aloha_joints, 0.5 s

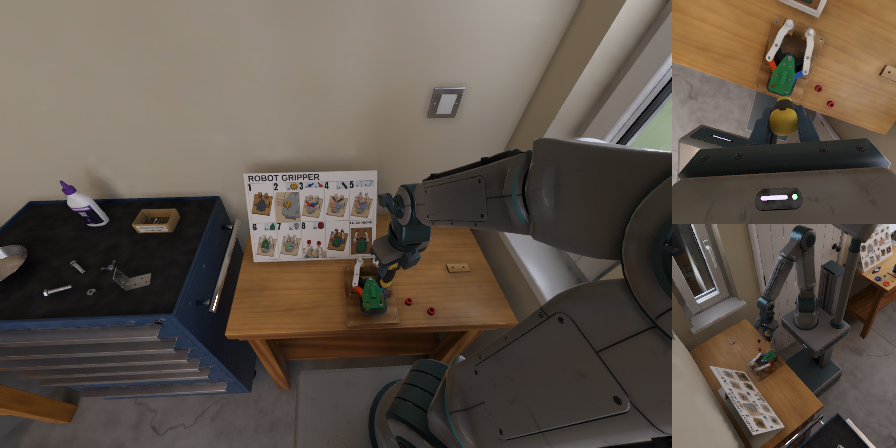R joints -48 -10 -46 142 -7 38 -16, 350 5 247, 12 6 -99, 40 -91 -1, 31. Torso joints 609. Base. Camera 3 146 770, 68 -3 -73, -5 -100 0
[-0.838, -0.182, -0.798, 2.486, -0.122, 0.667, -0.285, 0.28, 0.609, 0.000, 0.000, 0.000]

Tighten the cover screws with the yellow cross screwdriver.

[-0.845, -0.155, -0.824, 2.496, -0.096, 0.635, -0.322, 0.20, 0.609, 0.000, 0.000, 0.000]
